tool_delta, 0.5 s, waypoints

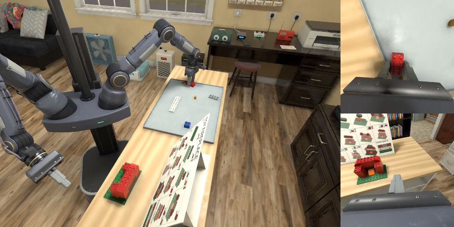R -371 637 340, 74 53 -41, -49 0 -87, 0. L 150 735 1175, 0 100 0, -62 0 -79, 40. Base. Camera 765, 0 66 75, 100 0 0

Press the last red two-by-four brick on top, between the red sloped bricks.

R500500500500500500501 L500500501500500500460 B500500500
